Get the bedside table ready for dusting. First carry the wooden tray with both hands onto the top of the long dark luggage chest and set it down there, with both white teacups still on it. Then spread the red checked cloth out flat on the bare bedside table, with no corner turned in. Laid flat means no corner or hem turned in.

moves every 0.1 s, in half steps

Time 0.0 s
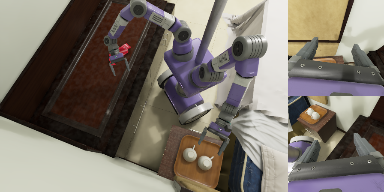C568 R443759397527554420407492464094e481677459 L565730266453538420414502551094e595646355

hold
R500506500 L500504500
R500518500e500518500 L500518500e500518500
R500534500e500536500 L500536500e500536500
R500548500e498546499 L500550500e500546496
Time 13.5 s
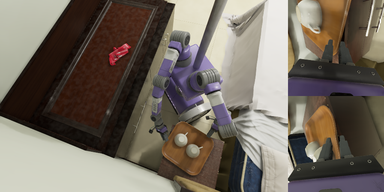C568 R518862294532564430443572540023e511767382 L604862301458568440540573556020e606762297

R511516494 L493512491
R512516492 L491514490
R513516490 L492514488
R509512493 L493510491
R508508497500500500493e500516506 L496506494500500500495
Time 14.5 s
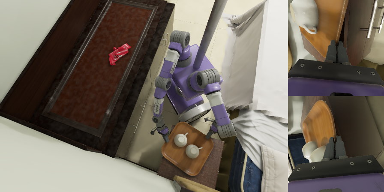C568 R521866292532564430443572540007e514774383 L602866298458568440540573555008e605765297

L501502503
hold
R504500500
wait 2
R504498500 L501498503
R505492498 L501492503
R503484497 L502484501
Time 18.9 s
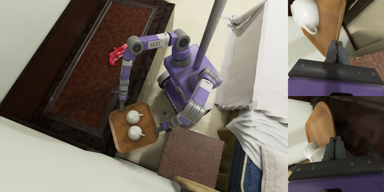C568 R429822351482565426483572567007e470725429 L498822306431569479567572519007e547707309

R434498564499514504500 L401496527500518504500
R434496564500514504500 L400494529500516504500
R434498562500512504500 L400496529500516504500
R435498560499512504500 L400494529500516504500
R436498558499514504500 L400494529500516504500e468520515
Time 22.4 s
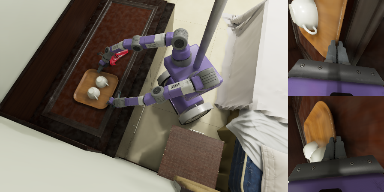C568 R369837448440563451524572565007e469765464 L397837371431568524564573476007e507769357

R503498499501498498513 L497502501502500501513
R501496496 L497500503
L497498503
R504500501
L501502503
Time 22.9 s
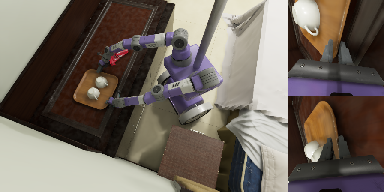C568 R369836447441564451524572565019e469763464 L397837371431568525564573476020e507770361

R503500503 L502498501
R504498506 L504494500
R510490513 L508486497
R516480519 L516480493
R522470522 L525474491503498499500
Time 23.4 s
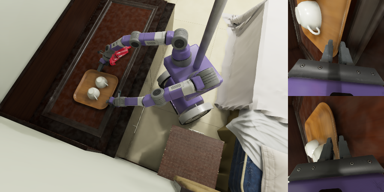C568 R372833450441564451524572565020e468756466 L399833371431568524564573477020e507763351

R528468526502500501510e496424520 L534472485505496498510
R531468530504498501500e499428519 L539470483510494497500
R533470530506496502500 L542472482516490498500
R532476532508496501500 L544472481521484496500
R532482534508496501500 L546476482526480493500
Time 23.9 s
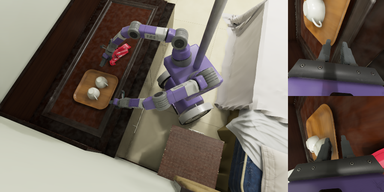C568 R380826459441565453521569569030e468737472 L410825366430566526567574494030e509743337

R530482533510496502500 L545476479529478492500
R529484535510496502500 L545476479531478493500
R528484533509494504500 L544474481530480495500
R529486535509494504500 L545476479530480495500
R530484533510496502500 L543476478531478493500
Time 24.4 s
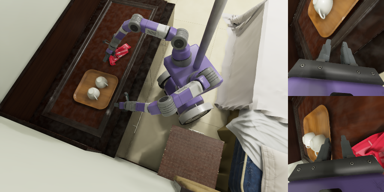C568 R388821468441568456516563576030e471727477 L423819360428562530569566529030e517733326

R530484533510496502500 L543476478529478492500
R529484535510494502500 L545476479528478494500e535470467
R529486535510494502500 L545476479530478495500e537472467
R530484533511496504500 L545476479531478493500e541482462
R530484533511496504500 L544476477531478493500
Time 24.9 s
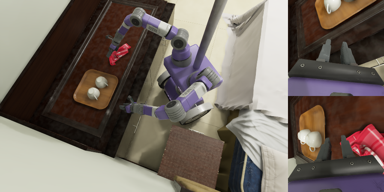C568 R397817478440570461511555583030e475719482 L435812354425558531563549560030e527726316

R533488537511496500500 L548478476528478494500
R536494540512498498500 L553478474527478496500
R543502547517502496500 L564480469527476498500e555478466
R550510552521504491500 L574484465526474500500
R556520555522506487500 L586488463523474501500
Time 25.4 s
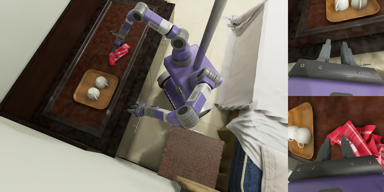C568 R408817490443578473513541590030e480711485 L453807346419553527547529583030e541720306

R561524559525510486500 L592490457523474503500
R563526564526512484500e508482497 L595490456523474503500
R565526565526512484500e504488495 L595488456521472502500
R564528562526510484500e504492500 L595490456521472502500
R564526562526510484500 L594490458521474502500
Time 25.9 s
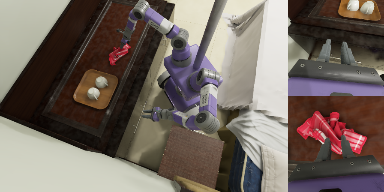C568 R425824507453588498527516595030e482707485 L479804334413547515523512597030e565718297

R558522555523510485500 L586492461520476504500e593502483
R550518548520510488500 L572494466516480502500e584504490
R536514534514506491500 L551496475513486501500
R522508522509504493500 L532496485508490501500
R511504511 L516498493
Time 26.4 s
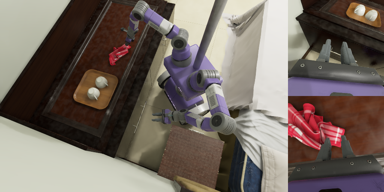C568 R436828517462591513534500594030e481708484 L494802327410544507508500600030e583717295

hold
R500500500502500501500
hold
hold
R497512497
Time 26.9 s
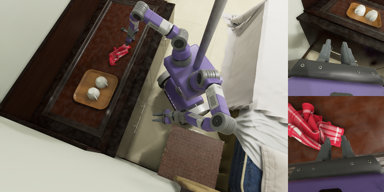C568 R436828517461591514534500594030e481708482 L494802327410544507508500600030e584717295

R496522494
R495532491
R496536490
R495534491
R498526499
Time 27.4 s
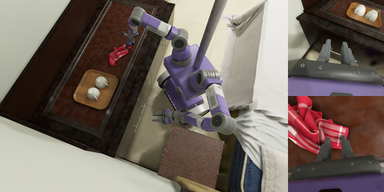C568 R435837515462591514534500594030e476715479 L494802327410544507508500600030e584717295

R502520501
R500514500
hold
R500508500498500499490
hold
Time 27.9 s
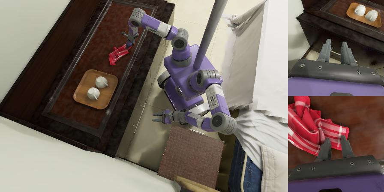C568 R435838515461591513534501594030e475718480 L494802327410544507508500600030e584717295

hold
hold
R501506503503500499497
hold
hold
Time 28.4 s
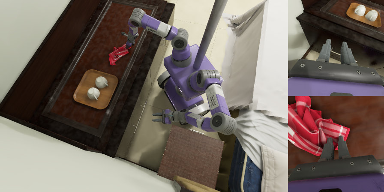C568 R434838515461591513533501594017e475718479 L494802327410544507508500600030e584717295

R501506503501500498492
hold
R503506503
hold
R503506503501502498495
hold
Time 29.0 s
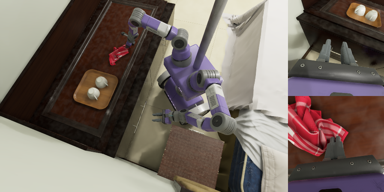C568 R434838515461591514534500594002e475718480 L494802327410544507508500600030e584717295

R502506501
hold
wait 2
R502502501
R502492501
R500478500
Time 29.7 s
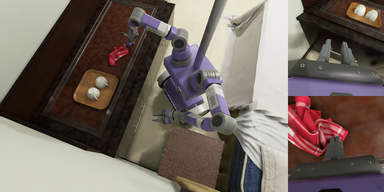C568 R435837515462591514534500594002e475717480 L494802327410544507508500600030e584717295

R500462500
R500456500
R500454500
R500460500
R500470500
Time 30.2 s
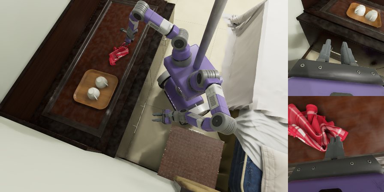C568 R435826515462591514534500594002e481707482 L494802327410544507508500600030e584717295

R500482500
R500492500
hold
hold
R500500500
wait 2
R501500498
hold
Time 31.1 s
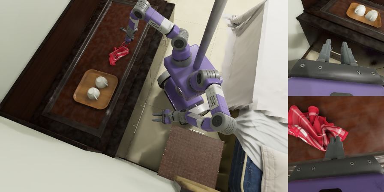C568 R435824515462591514534500594002e483704483 L494802327410544507508500600030e584717295

hold
hold
R501496496
R504490491500502500500
R505484483497504501500
R507478477496504500500
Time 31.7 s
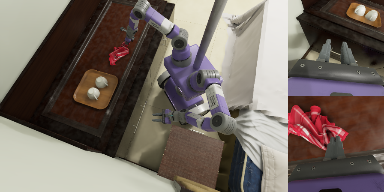C568 R435822513462591514536501593002e483702481 L494802327410544507508500600030e584717295

R510472470496506500500
R510466463496508500500
R513460456494508500500
R517454451494510500500
R518448445492512499500
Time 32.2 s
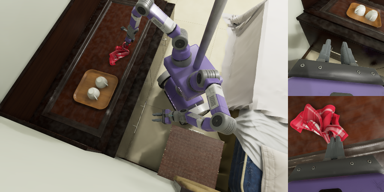C568 R439812502462592512542506590002e490691477 L494802327410544507508500600030e584717295

R519444436492514499500
R522438433492514499500
R523434425490514498500
R524432423489516500500
R524432423489516500500
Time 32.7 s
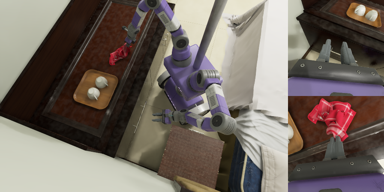C568 R445795484464593509554513583002e506677474 L494802327410544507508500600030e584717295

R524430423489516500500
R523430425489516500500
R524432423490516498500
R522432423490516498490
R522434423489516500500
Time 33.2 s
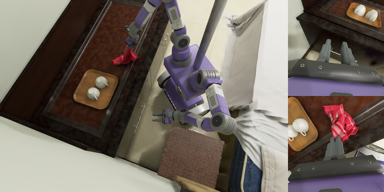C568 R451776463465594506566520572002e524669475 L494802327410544507508500600030e584717295

R520436422489516500500
R519442419490516498500
R518446417491516496500
R517450414491516496500
R518454412493518497500
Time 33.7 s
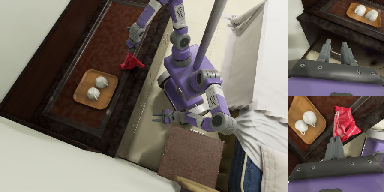C568 R457760441467594502576525559002e531667475 L494802327410544507508500600030e584717295

R517460410493518497500
R516466405493518497500
R514472405493518495500
R513474402493518495500
R514478400493518495500
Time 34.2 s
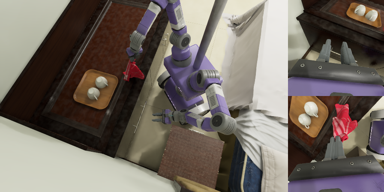C568 R461750415471596502586525544002e524667467 L494802327410544507508500600030e584717295

R515482398494518493500
R513486397494518493500
R513486397494518493500
R513484397493518495500
R513484397493518495500
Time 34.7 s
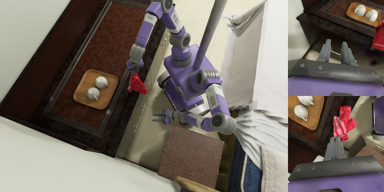C568 R465746387477597502594522527002e513669450 L494802327410544507508500600030e584717295

R514484396494518493500
R514484396494518493500
R513484397494518493500
R512484399495518496500
R513486404495518496500
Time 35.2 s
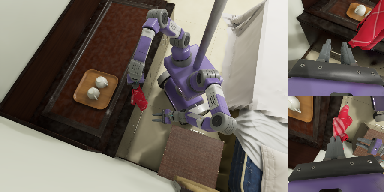C568 R469741359483598500598517509002e507676428 L494802327410544507508500600030e584717295

R512488410495516496500
R508488419495514496500
R507488428495512496500
R507490438495510496500
R506492447497510497500
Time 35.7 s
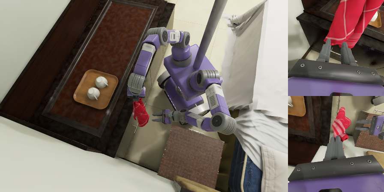C568 R472738338487599499599513496002e507687408 L494802327410544507508500600030e584717295

R504494457496508499500
R506496464498506499500
R503496475498506499500
R501498481
R499498491
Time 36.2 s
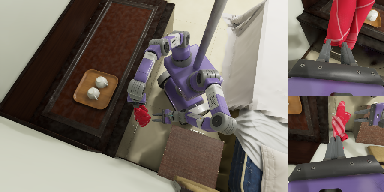C568 R473737329488599498599512490002e508695397 L494802327410544507508500600030e584717295

hold
R500498500
hold
hold
hold
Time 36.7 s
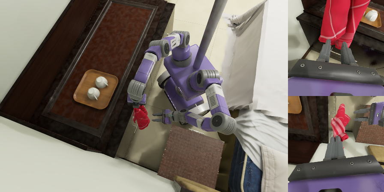C568 R473737328488599498599512490002e509696397 L494802327410544507508500600030e584717295

hold
hold
hold
hold
hold
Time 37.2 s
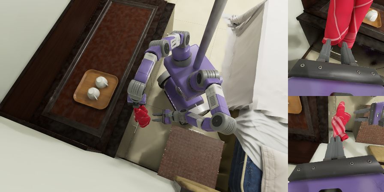C568 R473737328488599498599512490002e508696397 L494802327410544507508500600030e584717295

hold
hold
hold
hold
hold
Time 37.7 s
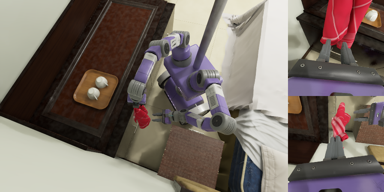C568 R473737328488599498599512490002e508696397 L494802327410544507508500600030e584717295

hold
hold
hold
hold
hold
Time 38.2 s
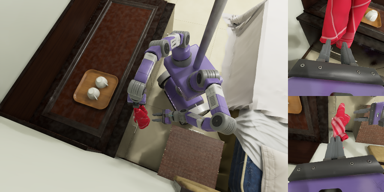C568 R473737328488599498599512490002e508696397 L494802327410544507508500600030e584717295

hold
hold
hold
hold
hold
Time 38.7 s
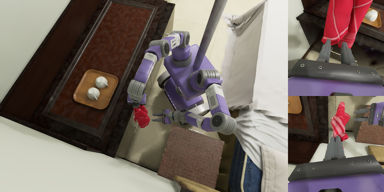C568 R473737328488599498599512490002e508696397 L494802327410544507508500600030e584717295

hold
hold
hold
hold
hold
hold
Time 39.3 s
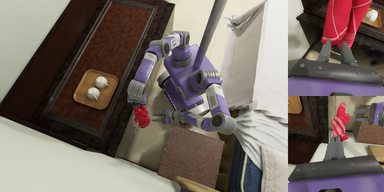C568 R473737328488599498599512490002e508696397 L494802327410544507508500600030e584717295

hold
hold
hold
hold
hold
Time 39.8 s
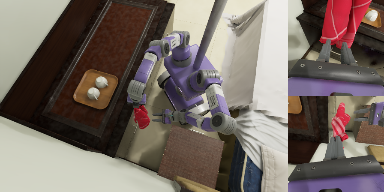C568 R473737328488599498599512490002e508696397 L494802327410544507508500600030e584717295

hold
hold
hold
hold
hold
hold
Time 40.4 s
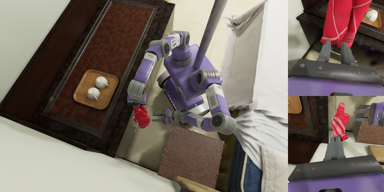C568 R473737328488599498599512490002e508696397 L494802327410544507508500600030e584717295

hold
hold
hold
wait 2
R500500500500496500500
R500500500501488498500
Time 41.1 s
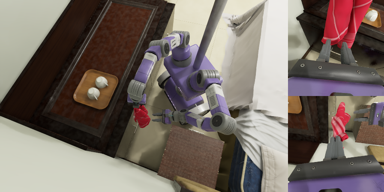C568 R473737328488599498599512491002e508696397 L494802327410544507508500600030e584717295

R500500500503474499500
R500500500506462502500
R500500500506452502500
R500500500506444500500
R500500500508438501500
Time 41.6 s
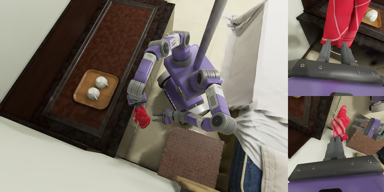C568 R473737329489599497595512529002e507696397 L494802327410544507508500600030e584717295

R500500500507436503500
R500500500507438503500
R499500502508440501500
R500500500506448500500
R500500500504456501500
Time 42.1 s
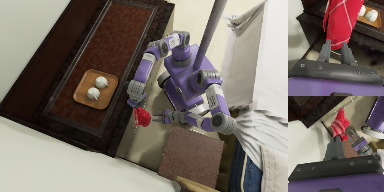C568 R473737329488599498564509576002e506697397 L494802327410544507508500600030e584717295

R500500500504468501500
R500500500502482501500
R501500498500492500500
hold
hold
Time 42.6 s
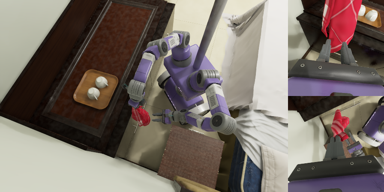C568 R473737328488599497551509586002e506697398 L494802327410544507508500600030e584717295

hold
hold
hold
hold
hold
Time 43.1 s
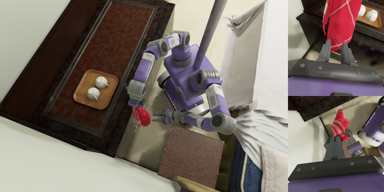C568 R473737328488599497551509586002e506697398 L494802327410544507508500600030e584717295

hold
hold
hold
hold
hold
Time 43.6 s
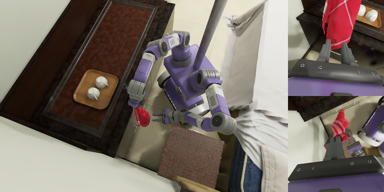C568 R473737328488599497551509585002e506697398 L494802327410544507508500600030e584717295

hold
hold
hold
hold
hold
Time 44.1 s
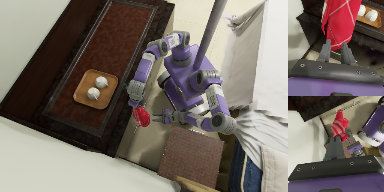C568 R473737328488599497551509585002e506697398 L494802327410544507508500600030e584717295

hold
hold
hold
hold
hold
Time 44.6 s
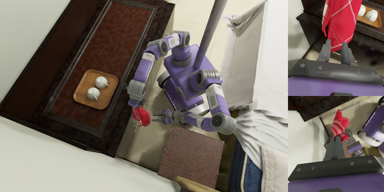C568 R473737328488599497551509585002e506697398 L494802327410544507508500600030e584717295

hold
hold
hold
hold
hold
